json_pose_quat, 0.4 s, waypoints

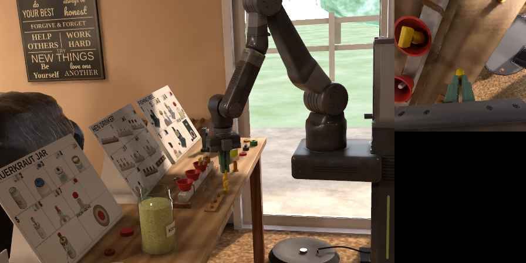R 383 223 865, 1 0 -100, -81 -59 0, 6. Base. Camera -114 1857 1409, 33 -92 -23, -94 -32 -7
{"arm": {"position": [0.383, 0.223, 0.865], "rotation": [0.001, -0.891, 0.453, -0.002], "gripper": 0.006}, "base": [0.000, 0.000, 0.000]}

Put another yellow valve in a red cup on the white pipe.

{"arm": {"position": [0.398, 0.233, 0.888], "rotation": [0.000, -0.982, 0.189, -0.002], "gripper": 0.000}}
